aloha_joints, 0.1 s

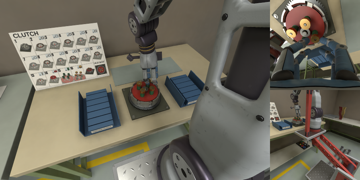R joints -1 11 130 -15 47 41, 644 -43 986, -11 -19 -98, 87 -49 0, 26, tips 18 -21 147, 18 21 147, -18 20 147, -18 -20 147. Torso joints 406. Base. Head -19 49. Camera 287 165 1374, 62 -21 -76, -32 -95 0
[-0.012, 0.186, 2.263, -0.259, 0.825, 0.714, 0.21, 0.018, -0.021, 0.147, 0.018, 0.021, 0.147, -0.018, 0.020, 0.147, -0.018, -0.020, 0.147, 0.406, 0.000, 0.000, 0.000, -0.331, 0.857]

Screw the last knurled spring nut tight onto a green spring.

[-0.027, 0.143, 2.322, -0.348, 0.699, 0.266, 0.21, 0.018, -0.021, 0.147, 0.018, 0.021, 0.147, -0.018, 0.020, 0.146, -0.018, -0.020, 0.147, 0.406, 0.000, 0.000, 0.000, -0.331, 0.857]
